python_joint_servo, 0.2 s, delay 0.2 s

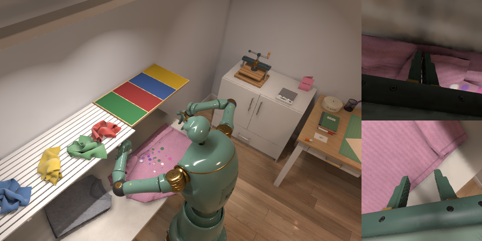R joints 102 72 -86 131 107 -87 21, 469 -255 883, 28 20 -94, 88 -45 17, 46. L joints 82 46 -68 100 106 -113 92, 568 243 818, 14 1 -99, 7 -100 0, 4. Torso joints 200. Base. Camera -328 868 2302, 41 -58 -70, -76 -64 8
right.servo_j([1.776, 1.252, -1.501, 2.290, 1.860, -1.517, 0.373])
right.gripper.move(0.046)
left.servo_j([1.435, 0.795, -1.196, 1.750, 1.853, -1.978, 1.602])
left.gripper.move(0.004)
torso.move(0.200)
base.move(0.000, 0.000, 0.000)

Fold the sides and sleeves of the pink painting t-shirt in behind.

left.servo_j([1.435, 0.840, -1.189, 1.862, 1.802, -1.959, 1.662])
left.gripper.move(0.002)
